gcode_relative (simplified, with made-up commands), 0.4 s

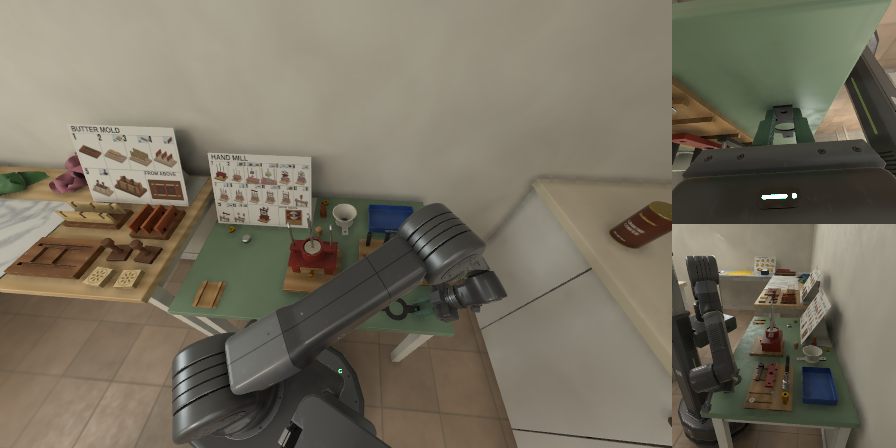R -249 -430 16, 54 25 -81, -41 91 0, 25. Base. Head -61 50. Camera -136 -70 775, 31 -56 -77, -88 -48 0

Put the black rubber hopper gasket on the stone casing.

G91 G1 X3.8 Y-0.9 Z15.2 A0.0 B0.0 C0.0 S0.4
